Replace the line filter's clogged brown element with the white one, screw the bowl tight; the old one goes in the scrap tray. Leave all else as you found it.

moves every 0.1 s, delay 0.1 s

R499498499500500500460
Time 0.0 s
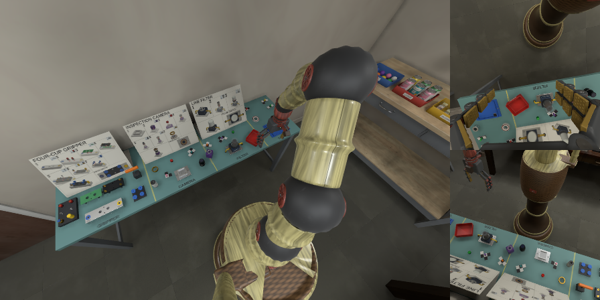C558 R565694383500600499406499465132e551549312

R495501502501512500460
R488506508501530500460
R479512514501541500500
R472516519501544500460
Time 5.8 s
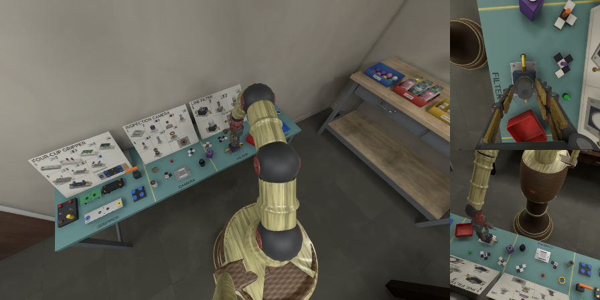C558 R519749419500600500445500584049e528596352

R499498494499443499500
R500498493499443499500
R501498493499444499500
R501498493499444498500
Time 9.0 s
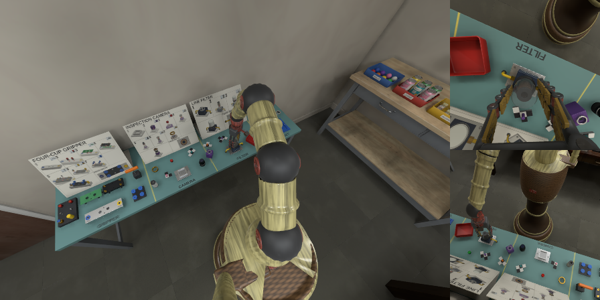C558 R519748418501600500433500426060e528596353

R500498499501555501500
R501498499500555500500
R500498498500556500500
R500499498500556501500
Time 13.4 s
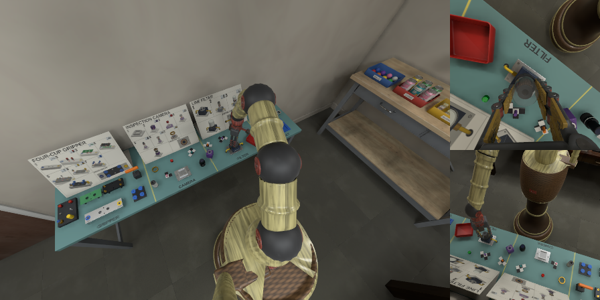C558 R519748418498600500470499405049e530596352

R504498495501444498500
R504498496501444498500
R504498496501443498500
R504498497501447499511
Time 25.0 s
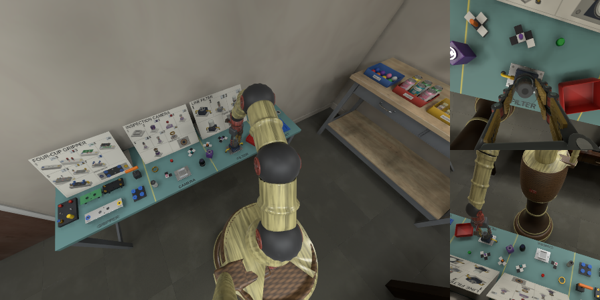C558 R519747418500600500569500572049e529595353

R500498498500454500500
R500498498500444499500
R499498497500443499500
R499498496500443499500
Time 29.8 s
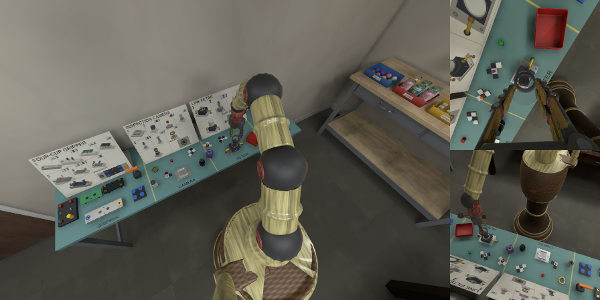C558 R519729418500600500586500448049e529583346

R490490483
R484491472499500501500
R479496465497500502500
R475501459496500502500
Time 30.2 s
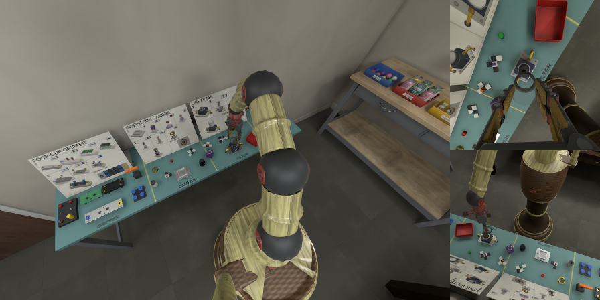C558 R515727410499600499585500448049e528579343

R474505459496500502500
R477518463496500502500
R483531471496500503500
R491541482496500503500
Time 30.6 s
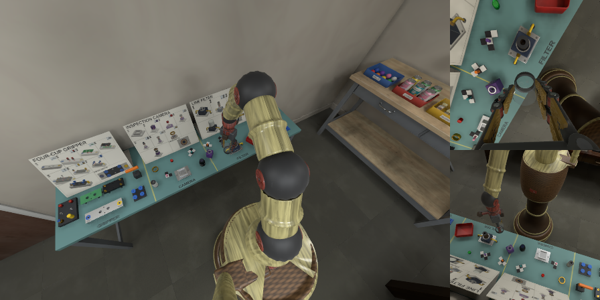C558 R505732396497600494585499448049e522576339

R498544493497500503500
R501539498498500502500
R502532498499500501500
R501522499
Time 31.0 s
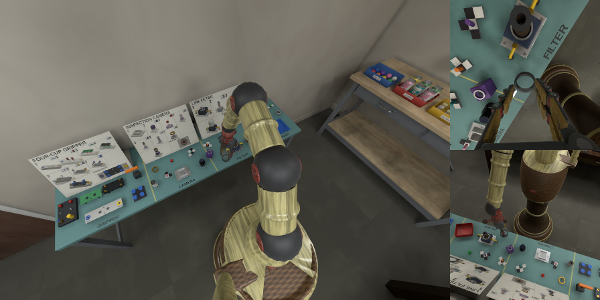C558 R503752391494599489585499448049e520592346

R501515499
R501509499
R501506499501500500514
Re497506509
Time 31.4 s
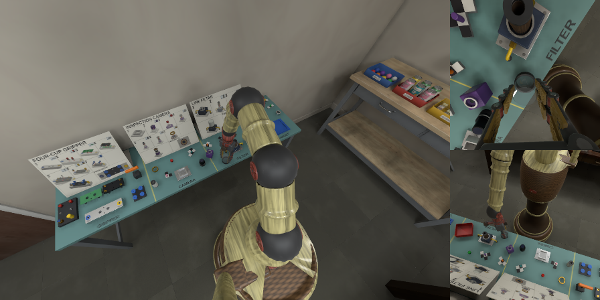C558 R503757392494599489585500448049e520595349

R500502500
hold
R500499500500500500500
hold
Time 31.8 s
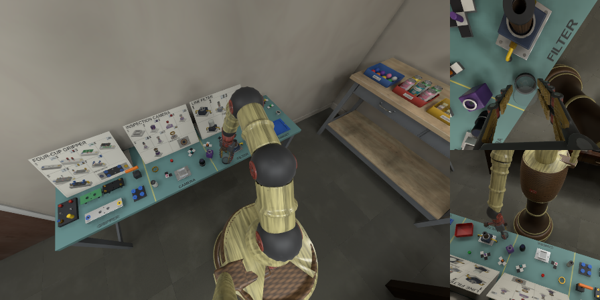C558 R503758392494599490585500448063e519596349

hold
hold
R501499499
hold
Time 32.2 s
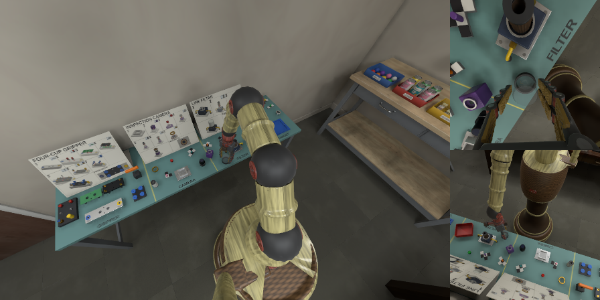C558 R503757392494599489585500448063e519596350

hold
R501486499
R501473499501501499500
R501460500503502498500
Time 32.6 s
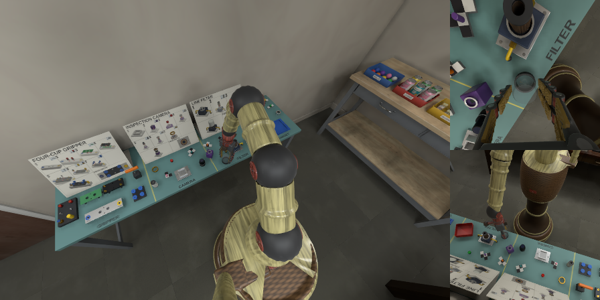C558 R503753391494599490585500448063e520592347

R502457502504504498489
R508458514504508498500
R516466526503512497500
R524479536503514497500
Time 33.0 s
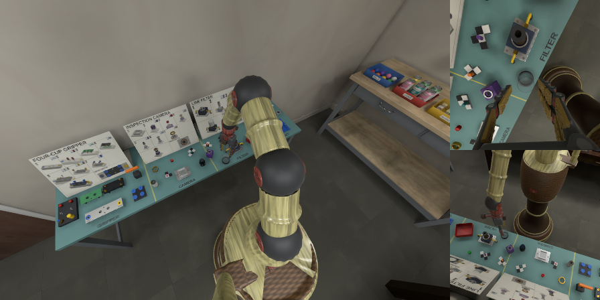C558 R505738396497600496580500441063e521581343

R527492542503514497500
R528502542502514498500
R525509539502513498500
R518520526501512499500
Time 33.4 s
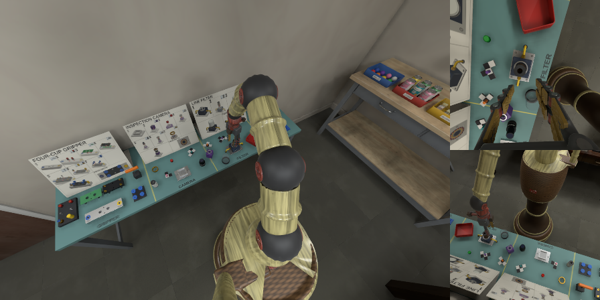C558 R516736413500600499566499425052e526583346

R509527514501511500485
R504527504
R501521500
R499511498
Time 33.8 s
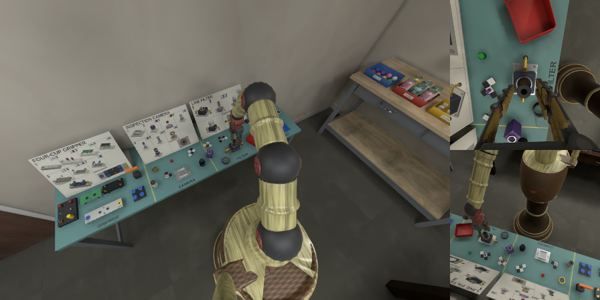C558 R520747418500600499557499418052e529594352

hold
hold
R500498498500501500475
hold
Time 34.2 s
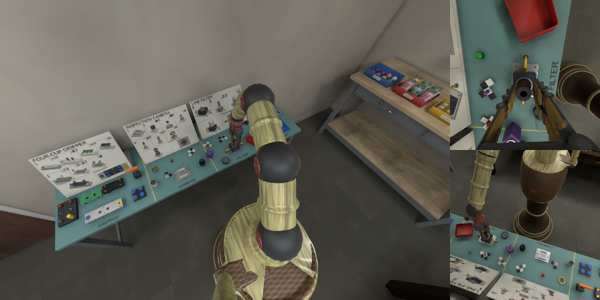C558 R519749419500600500557500418036e529596353

hold
hold
R501499497
hold
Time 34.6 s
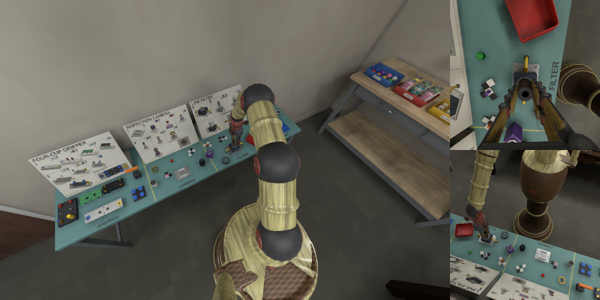C558 R519749419500600500556500417030e529596353

hold
hold
R501491497
R501481497
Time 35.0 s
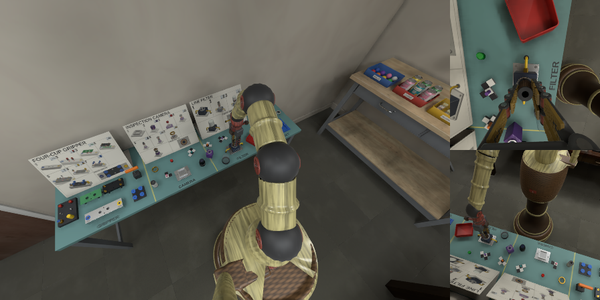C558 R519748419500600500556500417029e529596353

R501470497
R503464498
R511462503
R521464510
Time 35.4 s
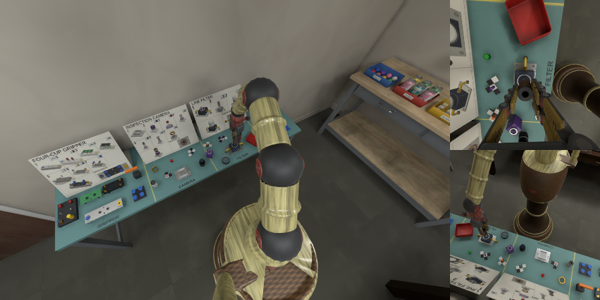C558 R520736419500600500556500417029e530588350

R532476517
R541488522
R545497523
R546498523
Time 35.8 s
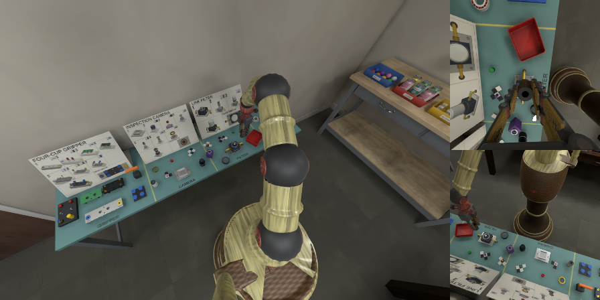C558 R534728427499600499556500417029e537585350

R545499522501500499500
R543502520
R537510518
R529518514
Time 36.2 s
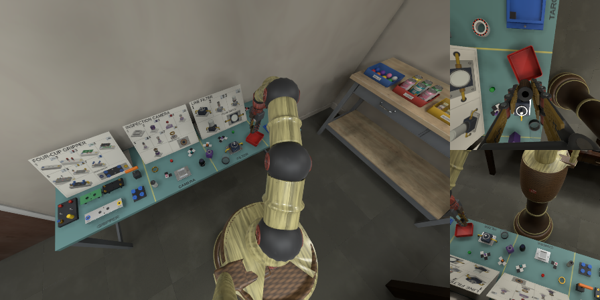C558 R554730437499600499556500417029e548594355

R517523508
R506521503
R501512499
hold
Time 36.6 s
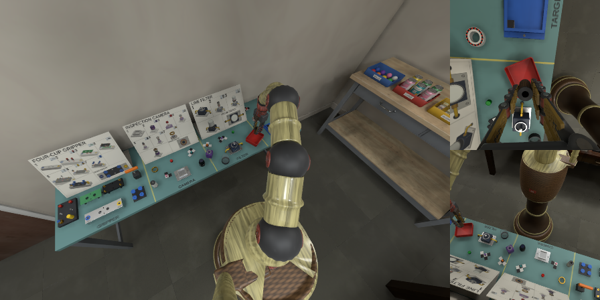C558 R559739439500600500556500417029e551602358

hold
hold
R500509500
R501521500
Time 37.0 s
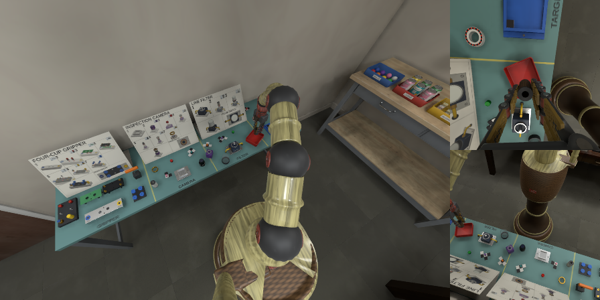C558 R559739440500600500556500417029e551602358

R501531499
R501530500
R500526499
R499519498
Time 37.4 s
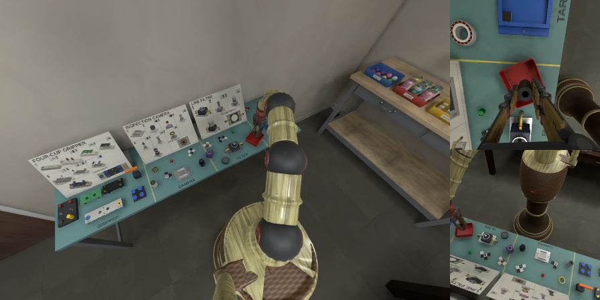C558 R560752440500600499556499417029e552611361

R499513498
R499507499501499500516
hold
R500500498500500500500
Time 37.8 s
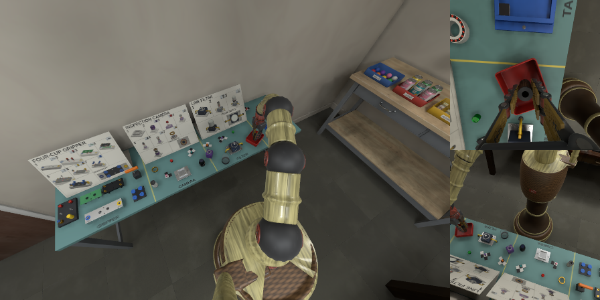C558 R560758440500600500557500418029e552616362

hold
hold
hold
hold
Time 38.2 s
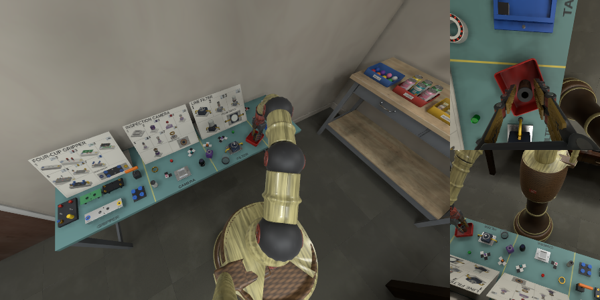C558 R560758440500600500557500418046e552617362

hold
hold
hold
R499485499
R499470499
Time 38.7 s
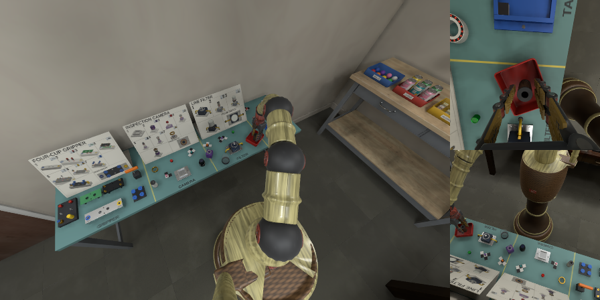C558 R560758440500600500557500418045e552617362

R497456498
R493453494
R480459488
R465470480
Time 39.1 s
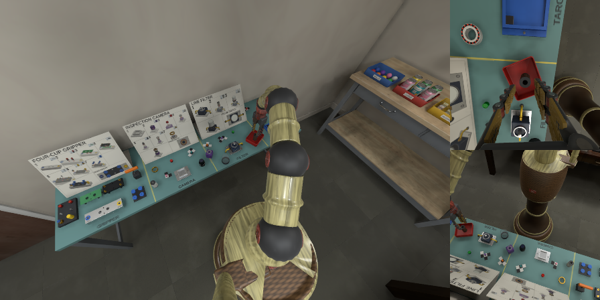C558 R558741439500600501557501418045e551604359

R454485474
R451493474499500500520
R451499472499500500500
R452498472
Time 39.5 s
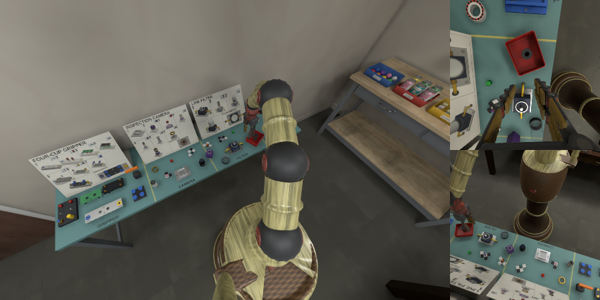C558 R537736427501600500557500418045e539591353

R452498472
R452498472
R451499472
R451499472
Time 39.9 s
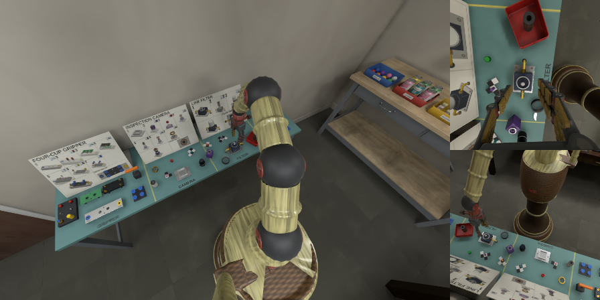C558 R519736417501600500557500418066e530587349

R451498473
R452499472
R452498473
R452498472
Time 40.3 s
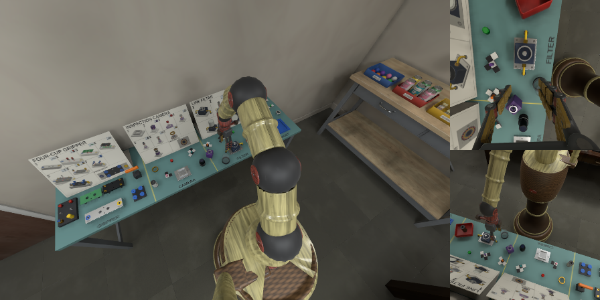C558 R497736405501600500557499418065e516583342

R452498473
R453499472
R453499473
R453498473
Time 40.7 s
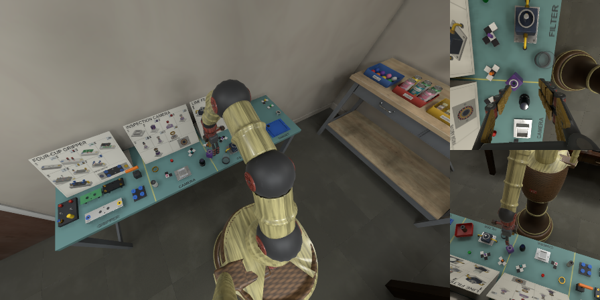C558 R476736394502600500557499418065e504582337

R453498473
R453498473
R453498473
R453498473
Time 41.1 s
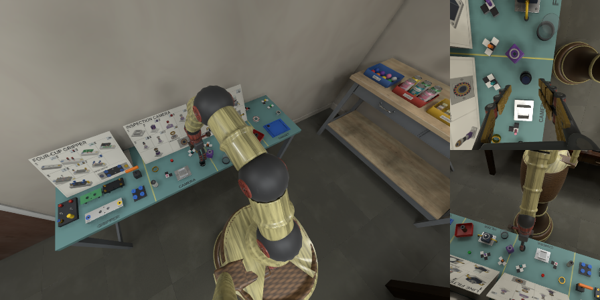C558 R456736383502600500557499418066e492582330

R453498473
R453498473500499502500
R453499473
R453499473499500501500
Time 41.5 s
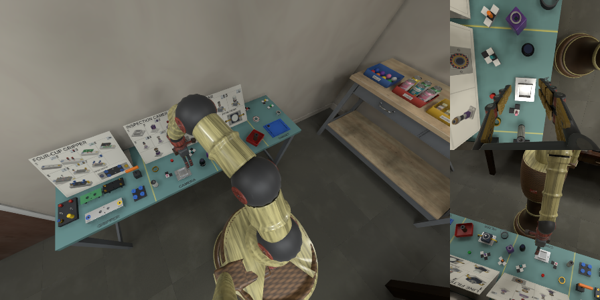C558 R439736373501600501557500418065e484583325

R453498473
R453498473
R453498473
R454498472
